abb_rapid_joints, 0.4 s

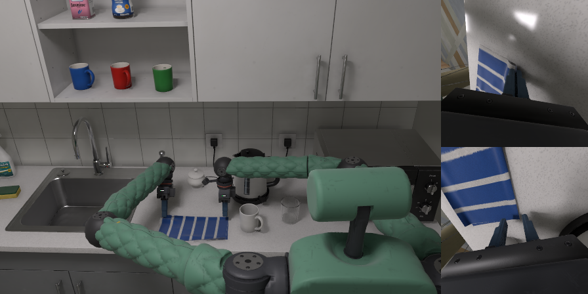R joints 90 -7 -98 72 98 -84 -12, 723 346 953, -11 0 -99, 99 0 -11, 32. L joints 78 65 -85 81 95 -113 -71, 720 612 933, -52 0 -86, 86 0 -52, 2. Torso joints 682. Camera -633 254 2027, 87 7 -49, 6 -100 -3
T_ROB_R: MoveAbsJ [90.4,-7.0,-97.5,72.2,98.4,-83.8,-11.8], vmax, fine, tool0;
T_ROB_R: g_MoveTo 32.0;
T_ROB_L: MoveAbsJ [78.0,64.5,-84.5,81.5,94.8,-113.2,-71.3], vmax, fine, tool0;
T_ROB_L: g_MoveTo 2.3;
Set_torso [681.5];

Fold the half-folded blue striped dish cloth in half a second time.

T_ROB_R: MoveAbsJ [91.4,-6.6,-98.8,74.9,95.2,-81.7,-9.2], vmax, fine, tool0;
T_ROB_R: g_MoveTo 37.0;
T_ROB_L: MoveAbsJ [77.8,64.5,-84.3,81.3,94.7,-113.3,-71.4], vmax, fine, tool0;
T_ROB_L: g_MoveTo 0.2;
